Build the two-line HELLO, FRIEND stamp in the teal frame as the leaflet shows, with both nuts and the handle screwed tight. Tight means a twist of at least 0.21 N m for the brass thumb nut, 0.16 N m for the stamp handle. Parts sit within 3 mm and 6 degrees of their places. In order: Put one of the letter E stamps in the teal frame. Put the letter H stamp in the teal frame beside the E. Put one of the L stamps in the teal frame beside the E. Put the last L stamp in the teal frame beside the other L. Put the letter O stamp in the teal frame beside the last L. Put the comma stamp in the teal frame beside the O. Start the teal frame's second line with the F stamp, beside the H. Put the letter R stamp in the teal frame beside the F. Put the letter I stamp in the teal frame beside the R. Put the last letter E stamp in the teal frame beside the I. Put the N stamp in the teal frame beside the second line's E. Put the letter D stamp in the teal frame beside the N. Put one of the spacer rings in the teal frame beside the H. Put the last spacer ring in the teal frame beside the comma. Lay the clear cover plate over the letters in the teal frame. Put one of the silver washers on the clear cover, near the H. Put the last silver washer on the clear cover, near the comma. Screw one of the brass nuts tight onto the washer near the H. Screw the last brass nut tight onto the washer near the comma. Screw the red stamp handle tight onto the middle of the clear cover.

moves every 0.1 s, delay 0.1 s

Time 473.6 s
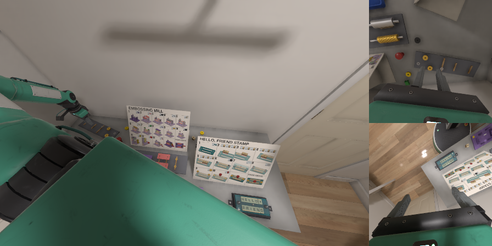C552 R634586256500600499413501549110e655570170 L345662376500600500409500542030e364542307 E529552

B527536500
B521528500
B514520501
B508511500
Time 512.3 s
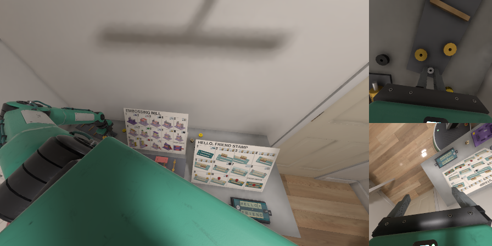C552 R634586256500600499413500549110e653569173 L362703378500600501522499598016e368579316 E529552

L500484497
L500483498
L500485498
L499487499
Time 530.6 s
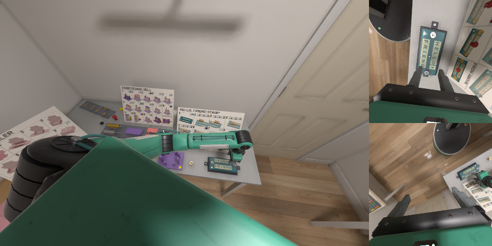C552 R634586256500600499413500549110e652569174 L567677320500600500514500599042e476632322 E529552

L452485509
L451485509
L451485510
L452485510
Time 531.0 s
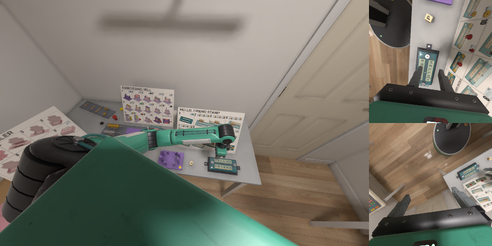C552 R634586256500600499413500549110e652569173 L544670325501600500515499599042e452632328 E529552

L452485510
L451486510
L450488509
L451491509
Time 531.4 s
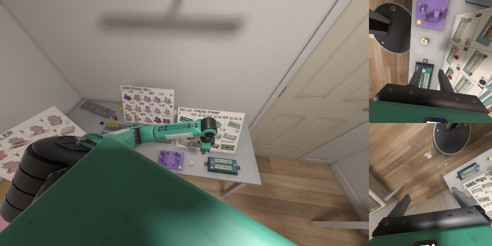C552 R634586256500600499413500549110e653569173 L527665329501600500515500599042e438630330 E529552

L451493510
L451494511
L450493511
L450493512
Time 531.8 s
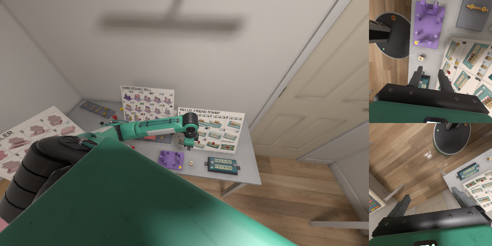C552 R634586256500600499413500549110e653569173 L507662334501600500515500599042e417624330 E529552

L450493513
L450494513
L450495512
L450496511
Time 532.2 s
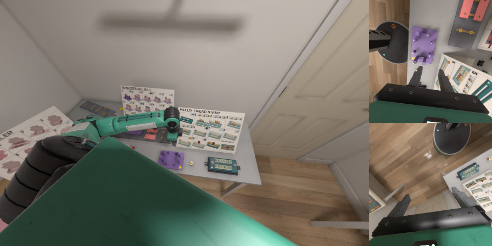C552 R634586256500600499413500549110e653569173 L486659339500600500515500599042e396612327 E529552

L451497511
L452497512
L452498512
L453498513
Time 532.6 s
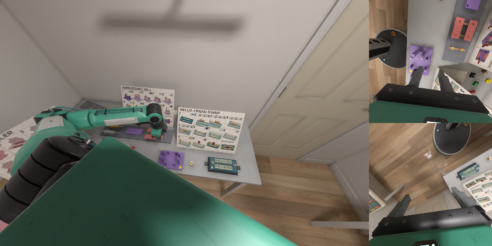C552 R634586256500600499413500549110e653569173 L466658345500600500515500599042e378594322 E529552

L453498514
L452498514
L451498513
L451498512
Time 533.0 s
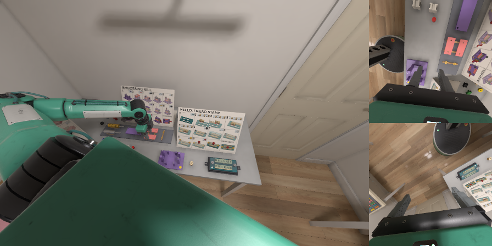C552 R634586256500600499413500549110e653569173 L446658351500600500515500599042e366572317 E529552

L451499511
L450500511
L450501512
L450501513
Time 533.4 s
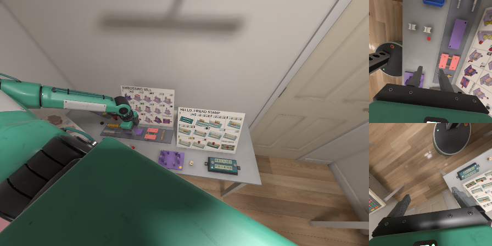C552 R634586256500600499413500549110e653569174 L425658357500600500515500599042e363550314 E529552

L451501514
L451502515
L452503515
L452503514
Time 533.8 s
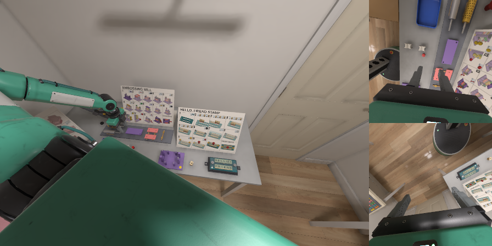C552 R634586256500600499413500549110e653569174 L404659363501600500515500599042e364538312 E529552

L453503513
L452501512
L452500512
L452500512
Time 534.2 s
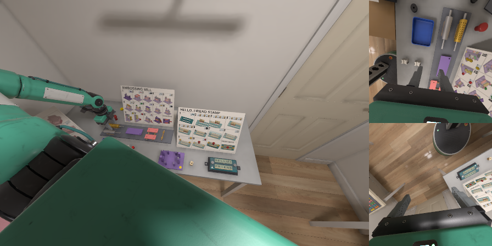C552 R634586256500600499413500549110e653569173 L384660369501600500515500599042e364536311 E529552

L452501512
L453500512
L454500511
L460500509
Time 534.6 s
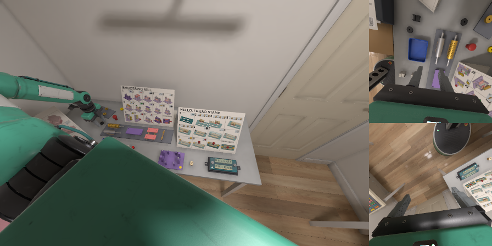C552 R634586256500600499413500549110e653569173 L364661375501600500515500599042e363538310 E529552

L467500507
L475500504500499501500
L483500503
L491499501
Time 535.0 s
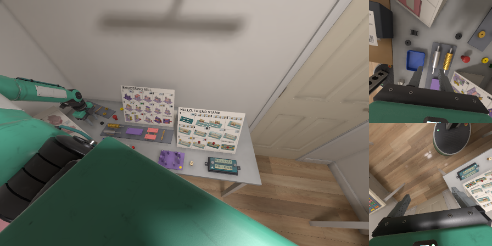C552 R634586256500600499413500549110e654569173 L351661378500600500514500599042e362543311 E529552

hold
hold
hold
hold
hold
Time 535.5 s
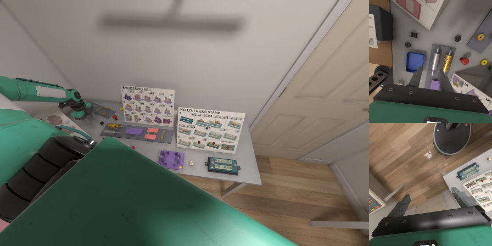C552 R634586256500600499413500549110e654569174 L350661379500600500514500599042e362544311 E529552

L501498498
L502498498
hold
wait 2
B502502500
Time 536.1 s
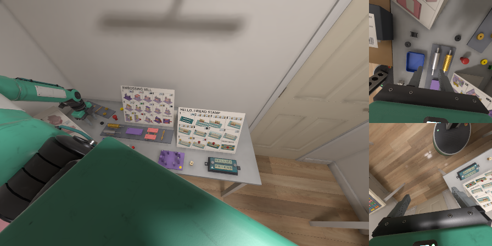C552 R634586256500600499413500549110e653569174 L350661378500600500514500599042e362544311 E529552

B507509500
B514519500
B521528500
B528536500
